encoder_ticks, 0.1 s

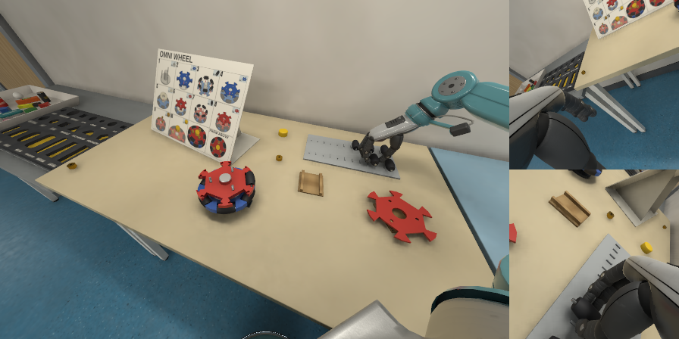R joints 76 93 -60 86 116 -76 -58, 435 -539 33, -9 -10 -99, 66 74 -14, 20, tips 15 29 124, 24 65 125, 7 64 126. L joints -5 65 79 131 99 -112 13, 314 440 173, 0 0 -100, -99 17 0, 96, tips 15 13 123, 24 -101 126, 6 -106 125. Torso joints 177. Base. Head -23 44. Camera 203 -32 382, 66 -27 -70, -38 -92 0
2916,3110,1363,3024,3366,1187,1383,20,15,29,124,24,65,125,7,64,126,1989,2792,2949,3542,3176,773,2198,96,15,13,123,24,-101,126,6,-106,125,177,0,0,2048,1791,2552

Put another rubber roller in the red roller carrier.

2945,3095,1413,3070,3308,1145,1508,6,15,32,123,23,63,125,7,62,125,1989,2792,2949,3541,3176,773,2197,96,15,13,123,24,-106,124,6,-106,125,177,0,0,2048,1793,2552
